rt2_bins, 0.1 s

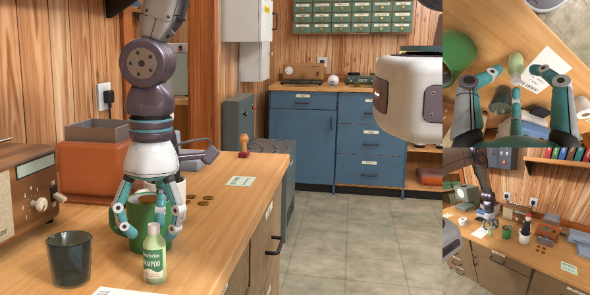R 438 43 941, 0 0 -100, -10 100 0, 45, tips 0 -29 123, 25 15 123, -25 15 123. Camera 179 689 1194, 24 -95 -20, -97 -24 0

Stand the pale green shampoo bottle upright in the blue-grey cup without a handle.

0 128 128 127 128 128 128 161 128 127 128 129 129 128 127 129 128
